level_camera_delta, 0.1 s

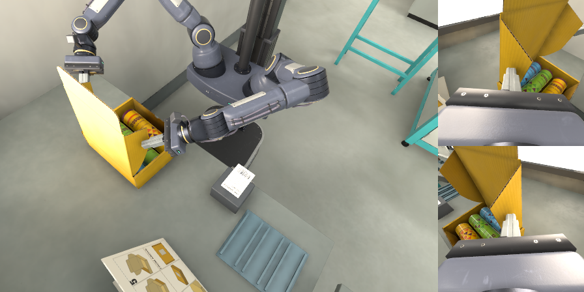R -379 690 610, 9 42 -90, -100 0 -10, 0. L -147 691 422, -90 43 -10, -11 0 99, 0. Base. Camera 927, 9 84 53, 99 -11 0

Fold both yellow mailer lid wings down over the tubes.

R522520519500499500500 L515521526500501500500 B500500500
